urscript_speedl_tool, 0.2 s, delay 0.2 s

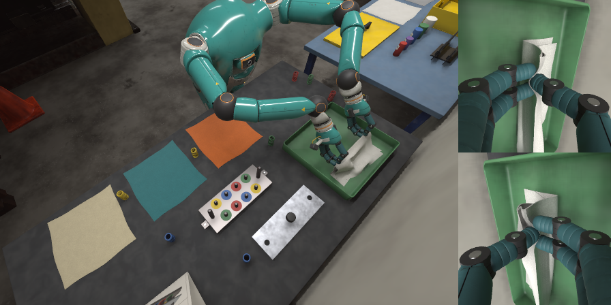R 368 711 377, 45 74 -51, -49 68 55, 0, tips 0 -4 142, 12 6 145, -12 7 145. L 508 714 503, 44 74 -51, 49 -67 -55, 0, tips 0 4 142, 12 -7 145, -12 -6 145. Base. Camera 777, -5 86 52, 100 5 0

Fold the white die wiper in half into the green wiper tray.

speedl(in_tool([0.001, 0.071, 0.008, -0.13, -0.02, 0.00]), a=5) # right
rq_move(255) # right
set_thumb([0.000, 0.000, 0.000]) # right
set_index([0.000, 0.000, 0.000]) # right
set_middle([0.000, 0.000, 0.000]) # right
speedl(in_tool([0.005, -0.075, 0.010, 0.10, 0.02, 0.03]), a=5) # left
rq_move(255) # left
set_thumb([0.000, 0.000, 0.000]) # left
set_index([0.000, 0.000, 0.000]) # left
set_middle([0.000, 0.000, 0.000]) # left
set_base([0.000, 0.000, 0.00])
